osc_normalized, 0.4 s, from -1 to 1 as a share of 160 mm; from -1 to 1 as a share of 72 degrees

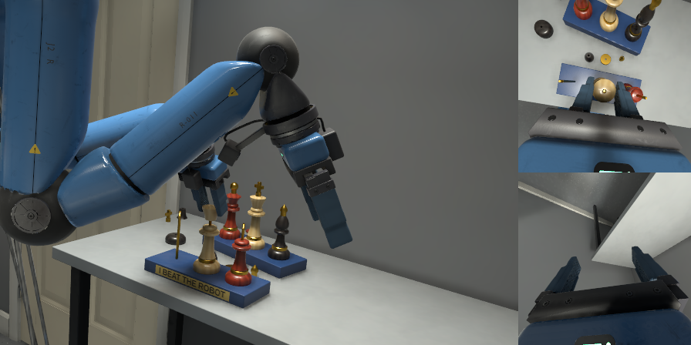R 375 -358 281, 41 -20 -89, 49 87 3, 94. L 468 86 173, 43 19 -88, 41 -91 0, 38. Base. Camera -95 -835 467, 58 79 -19, 81 -57 10

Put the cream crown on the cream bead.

[0.000, 0.000, 0.000, 0.000, 0.000, 0.000, -1.00, -0.003, -0.001, -0.074, 0.000, 0.000, 0.000, -0.11, 0.000, 0.000, 0.000]
